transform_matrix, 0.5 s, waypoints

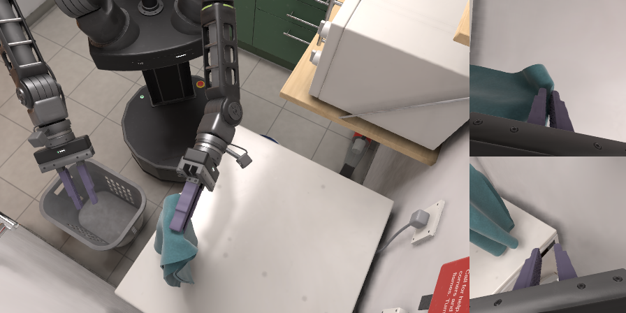R 679 -250 1026, 76 8 -64, 11 -99 0, 24. L 827 -46 1136, 82 -56 -9, -1 -17 98, 9. Camera 1028 4 1810, -42 13 -90, 27 96 1
right matrix: 0.637 0.109 0.763 0.679 0.069 -0.994 0.085 -0.250 0.768 -0.001 -0.641 1.026; gripper: 0.024
left matrix: 0.570 -0.006 0.821 0.827 0.808 -0.173 -0.563 -0.046 0.146 0.985 -0.094 1.136; gripper: 0.009

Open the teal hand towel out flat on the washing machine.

right matrix: 0.637 0.109 0.763 0.679 0.069 -0.994 0.085 -0.250 0.768 -0.001 -0.640 1.026
left matrix: 0.570 -0.006 0.821 0.827 0.809 -0.171 -0.563 -0.046 0.144 0.985 -0.092 1.137; gripper: 0.005
